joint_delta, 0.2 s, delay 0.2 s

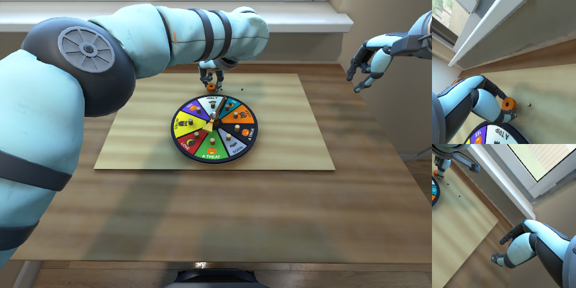R joints 136 95 -104 116 -118 72 -147, 579 -293 923, 0 1 -100, 100 1 0, 14, tips 13 21 105, 13 58 106, 5 37 62. L joints 128 13 -115 43 127 -101 140, 702 14 813, 0 0 -100, -58 -81 0, 13, tips 13 -21 104, 13 -56 105, 6 -37 54. Torso joints 86. Base. Head 0 35. Camera 266 -2 1160, 55 0 -84, 0 -100 0

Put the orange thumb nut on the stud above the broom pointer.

R506503502501501506496501t500500500i500500500m500500499 L564546500599536475546487t501489497i501511497m500499499 T498 B500500500
